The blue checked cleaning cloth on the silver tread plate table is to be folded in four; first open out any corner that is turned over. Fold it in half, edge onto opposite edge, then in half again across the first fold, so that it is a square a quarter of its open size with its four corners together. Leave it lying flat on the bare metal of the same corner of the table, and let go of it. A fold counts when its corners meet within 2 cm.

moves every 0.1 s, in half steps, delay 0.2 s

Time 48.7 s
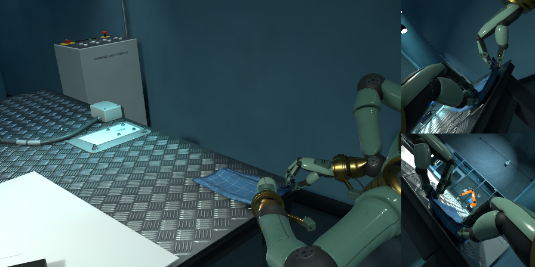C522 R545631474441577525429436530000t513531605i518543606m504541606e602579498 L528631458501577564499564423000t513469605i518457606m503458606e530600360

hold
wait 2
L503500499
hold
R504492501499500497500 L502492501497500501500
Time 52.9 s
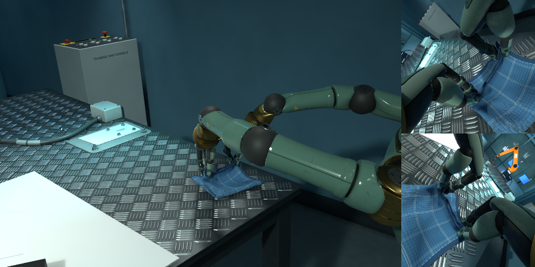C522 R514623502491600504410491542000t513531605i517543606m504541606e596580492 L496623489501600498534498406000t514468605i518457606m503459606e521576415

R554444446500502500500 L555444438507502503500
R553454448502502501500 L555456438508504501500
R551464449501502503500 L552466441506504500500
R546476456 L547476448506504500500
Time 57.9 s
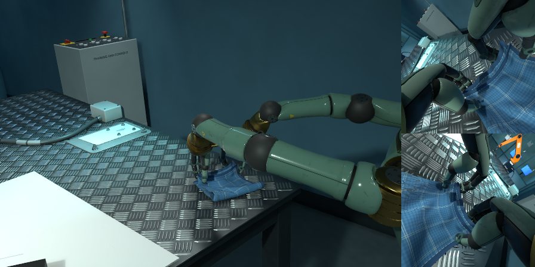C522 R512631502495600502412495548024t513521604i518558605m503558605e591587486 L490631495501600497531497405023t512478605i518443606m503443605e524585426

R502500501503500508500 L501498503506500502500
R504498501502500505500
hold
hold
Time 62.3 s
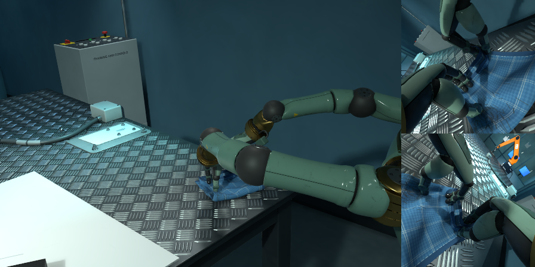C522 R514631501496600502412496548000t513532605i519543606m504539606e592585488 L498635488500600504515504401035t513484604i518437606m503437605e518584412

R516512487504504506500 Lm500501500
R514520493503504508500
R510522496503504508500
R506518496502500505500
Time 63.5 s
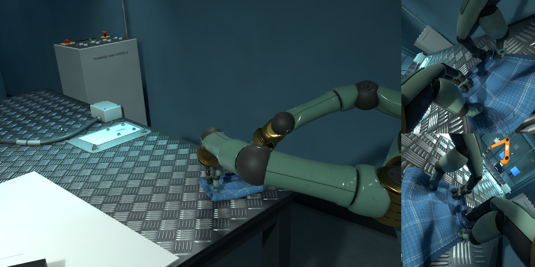C522 R516635498490599506416488552008t513530604i518550606m504550605e595581491 L498635488500600504515504401034t513484605i517437605m503437605e518584413

R502500501501500503500t500495500i500501500m500502500 Lt501502500
R499500502504502506500t500495500i500500501
R499500504504504506500t500493500i500502501m500504500
R497500503501504503500i500501500m500502500
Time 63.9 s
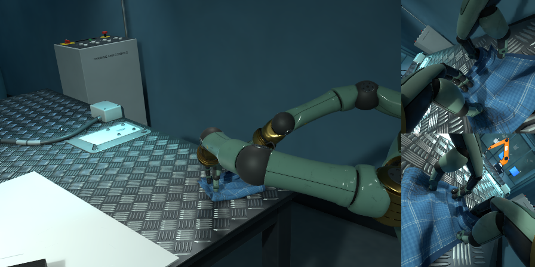C522 R516635499489599507416487552014t512527604i518554605m504552605e595581491 L498635488500600504515504401034t513484605i518437605m503437605e518584413

R497500503500504500500t500492500i500504500m500505500 Lt501502500
R499500504500504500500t501495500i500502500m500502500
R499500504t501492500i500505500m500506500
R499500504498502499500t501495500i500502500m500503500
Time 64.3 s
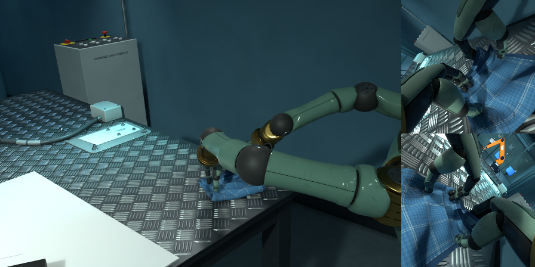C522 R515635500488599508418485555024t512520604i518556605m504556605e594582490 L498635488500600504515504401035t513484605i518437605m503437605e518584413

R499500504499502497500t501492500i500506500m500506500 Lt501501500
R499500504499502497500t500495500i500503500m500502500
R499500502t500492500i500506500m500506500
R501500503500502500500t500496500i500503500m500502500
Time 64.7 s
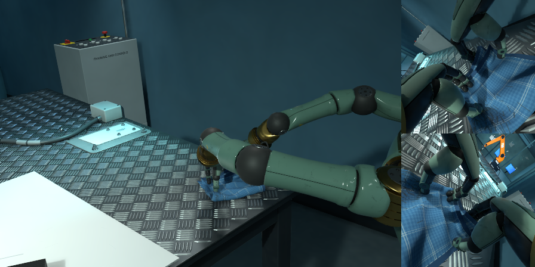C522 R513634501489599508418487556036t513513604i518561605m504561605e593583489 L498635488500600504515504401035t513484604i518437605m503437605e518584413

R500500504500502500500t500493500i500506500m500506500
R501500503498502499500i500504500
R502500501
Rt500499500
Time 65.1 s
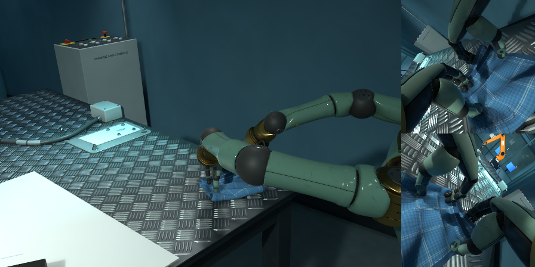C522 R512634501491599507419488558049t513506604i518567605m504567605e592585487 L498635488500600504515504401034t513484604i518437605m503437605e518584413

Rt500501500i500499500m500499500
Rt500508501i500496500m500497500 Lt500502500
Rt501511500i500494499
R504490500t501510500m500497500 L503490497
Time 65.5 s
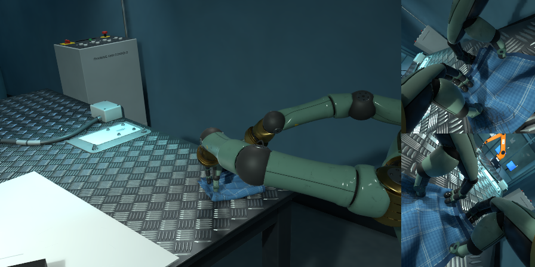C522 R512634501491599507419489558048t513506604i518567605m504567605e591586486 L498635488500600504515504401035t513484604i518437605m503437605e518584413

R504474500i500496500m500497500 L503470497
R518458503t500503500m500496500 L503454493500500500500t500500501
R538448509t499495500i500506501m500504500 L500448483t500499500
R564456513501498498500 L496456468499498502500
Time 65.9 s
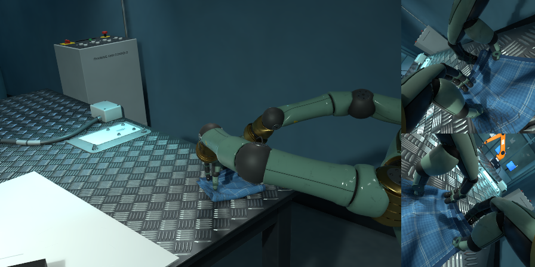C522 R512630502491599507419489558034t513516604i518561605m504563605e593582487 L498630488500600504515504401036t513486604i518437605m503437605e519582412

R566476512499496497500i500506500 L494476467502496501500
R539494505 L499494480
R513502501 L500500494
hold
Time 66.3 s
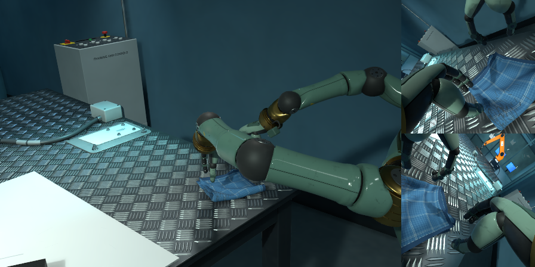C522 R523623504491599506418489556045t513511604i518568605m504568605e602573496 L496624483500600505516505401035t513485604i518437605m503437605e518579406

hold
hold
R494506478497498497500i500499500m500499500
R481514460493496491500
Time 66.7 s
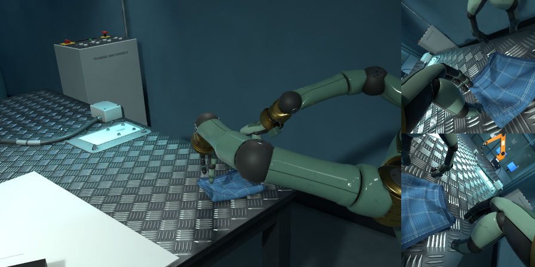C522 R523624504492599506418490556045t513511604i518568605m504569605e602574496 L496624483500600504516504401035t513485604i518437605m503437605e518579406

R479528461493498491500
R483538472494500493500
R493536486496500494500
R501526496497500497500
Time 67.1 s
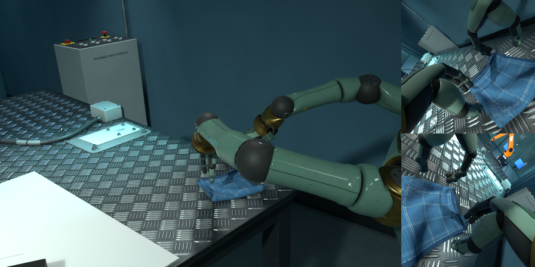C522 R518628497497600502417497555045t513510604i518568605m504568605e596577491 L496624482500600504516504401035t513485604i518437605m503437605e518579406

R506518500
R507512499
R507508499
R505500498
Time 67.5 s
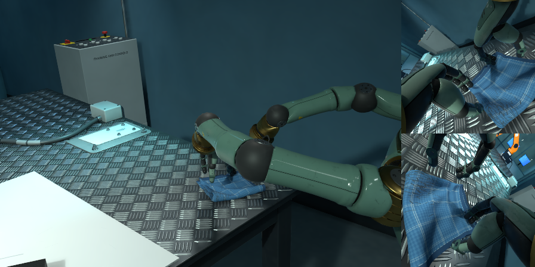C522 R517633497500600500417500556045t513510604i518568605m504568605e593582489 L496624483500600504516504401035t513485604i518437605m503437605e518579406

R505484498
R508466501503500503500
R521456513504500506500
R538454524505500509500
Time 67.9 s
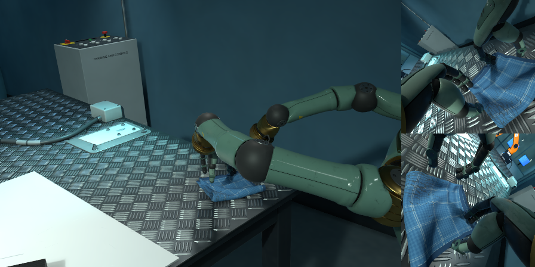C522 R518630497499600501417499556045t513510604i518568605m504568605e594580489 L496624483500600504516504401035t513485604i518437605m503437605e518579406

R559466536505500509500
R568484540504500506500
R549494524
R520500508500500500500
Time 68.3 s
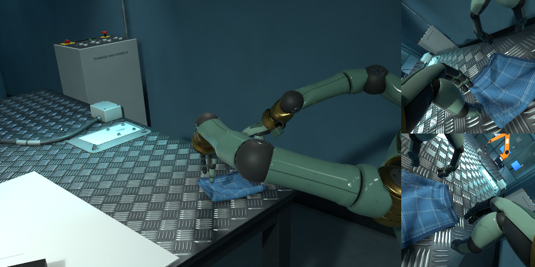C522 R526623503493600504417492555045t513510604i518568605m504568605e602573496 L496624483500600504516504401035t513485604i518437605m503437605e518579406

hold
hold
R503500497
hold
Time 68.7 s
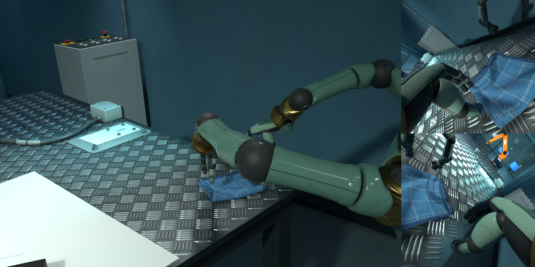C522 R530623505493600504417492555045t513510604i518568605m504568605e608571500 L496624482500600504516504401035t513485604i518437605m503437605e518579406

R515492506502494505500i500501500m500501500 L507490481t500501500i500498500m500499500
R533482513508482512500 L507476451502502501500
R547478517510474517500t500499500 L507464428t500503500i500497500m500497500
R552482516510474519500i500501500m500501500 L510460420502502501500
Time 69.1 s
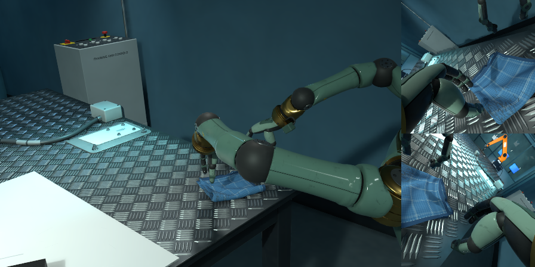C522 R532621507488599507414487550045t513510604i518568605m504568605e612569502 L496622478500600505516505401036t513485604i518436606m503436605e518578401

R551490518508474518500i500501500m500501500 L508462421502502501500t500503500i500497500m500497500
R551498518508472518500 L505462422502502501500
R550502520505472519500t500499500i500501500m500501500 L506462425t500503500i500497500m500497500
R550504520505472519500 L507462423500502500500
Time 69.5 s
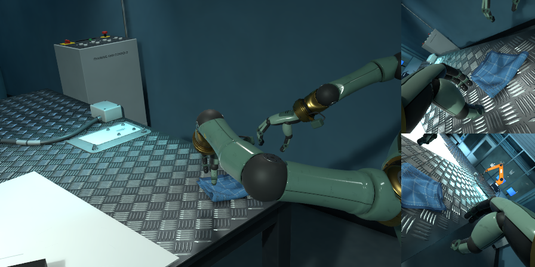C522 R541618510474596509409473532047t512510604i518569605m504569605e625569509 L497614463499600507515507401042t513488604i518433606m503433605e519578388

R551506518505472519500t500498500i500501500m500501500 L507462423500504500500t500503500i500497500m500497500
R552508516503472520500i500501500m500501500 L506462421
R540506512502480516500 L506472438500502500500t500502500
R519502506 L505486472
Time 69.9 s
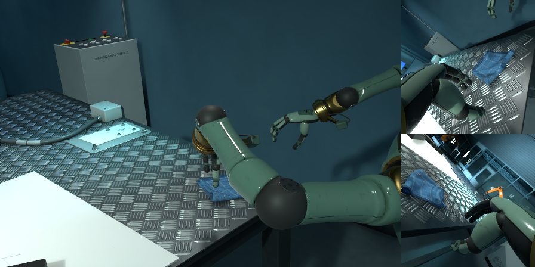C522 R551619514458591505410458511049t512509604i518570605m504570605e642575514 L498606447499600509513509401048t513491604i518430606m503430605e522581375

R504502501499498502500 L502496494
L500500500
hold
hold
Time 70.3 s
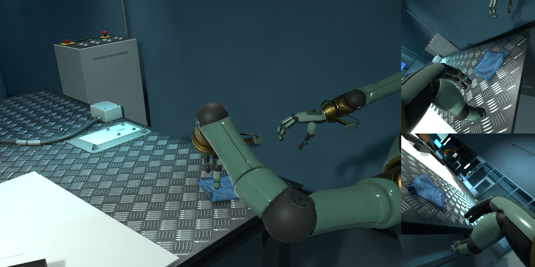C522 R554620515453588503412453505050t512508604i518570605m504570605e648577514 L498603441499600509512509401050t513492604i518430606m503429605e524583370

hold
hold
R501500498 L503498497
hold
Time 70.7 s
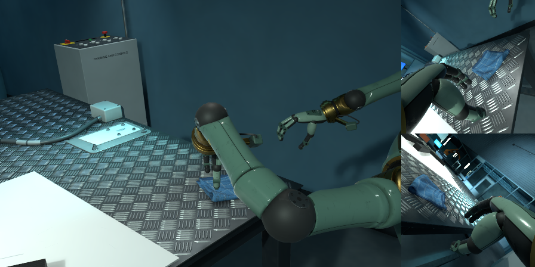C522 R554619515453588503412453505050t512508604i518570605m504570605e648577514 L498603441499600509512509401050t513492604i518430606m503429605e524583370

hold
hold
R486508514501508507500
R467516528501516513500
R462522536502522516500
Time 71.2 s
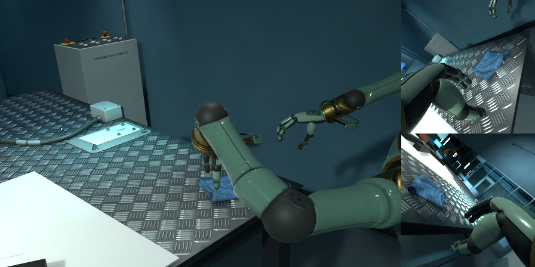C522 R554620515453588503412453505050t512508604i518570605m504570605e648577514 L498603441499600509513509401050t513492604i518430606m503429605e524583370

R459522537502522516500
R457524537504524517500
R456528534504524517500
R454530533504524517500
